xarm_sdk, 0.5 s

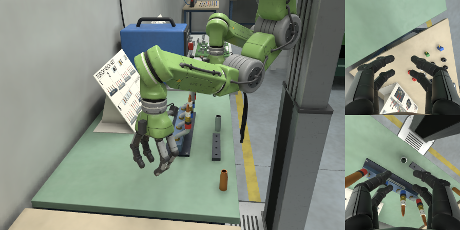R 222 -43 195, 1 0 -100, -57 82 -1, 45, tips 19 -31 146, 18 31 147, -18 31 147, -18 -31 147. L 370 485 201, 4 7 -100, -86 50 0, 34, tips 18 25 147, 18 -25 146, -18 -25 146, -18 25 146. Base. Camera 230 1089 652, 13 -88 -45, -99 -13 -3
right.set_servo_cartesian([222.3, -42.7, 194.7, -179.6, 0.7, -145.1])
right.set_gripper_position(306)
right.move_thumb(18.8, -30.6, 146.3)
right.move_index(18.4, 30.8, 146.5)
right.move_middle(-18.4, 30.8, 146.8)
right.move_ring(-18.4, -30.7, 146.8)
left.set_servo_cartesian([370.0, 485.2, 201.3, -179.8, 4.7, -120.2])
left.set_gripper_position(232)
left.move_thumb(18.4, 25.2, 146.6)
left.move_index(18.4, -25.2, 146.3)
left.move_middle(-18.4, -25.0, 146.3)
left.move_ring(-18.4, 24.8, 146.4)
base.move(0.0, 0.0, 0.0)

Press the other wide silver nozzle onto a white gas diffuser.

right.set_servo_cartesian([211.6, -42.6, 120.7, -180.0, -0.1, -145.1])
right.set_gripper_position(307)
right.move_thumb(18.8, -30.7, 146.3)
right.move_index(18.4, 30.6, 146.5)
right.move_ring(-18.4, -30.0, 146.8)
left.set_servo_cartesian([369.9, 485.4, 201.2, -179.8, 4.6, -120.2])
left.move_thumb(18.3, 25.5, 146.5)
left.move_index(18.4, -25.1, 146.3)
left.move_middle(-18.4, -24.2, 146.2)
left.move_ring(-18.4, 24.3, 146.3)
base.move(0.0, -0.1, 0.0)
